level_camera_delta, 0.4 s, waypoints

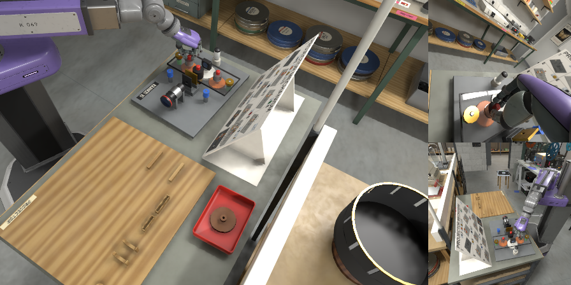R -40 760 884, 0 100 0, 98 0 18, 10, tips 15 34 123, 24 59 122, 7 59 123, -9 31 78, -18 32 70. Base. Camera 842, 5 83 56, 100 -6 0

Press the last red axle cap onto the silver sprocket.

R500496500500499500490t500505498i499502500m500498499r500499496l501499496 B500500500
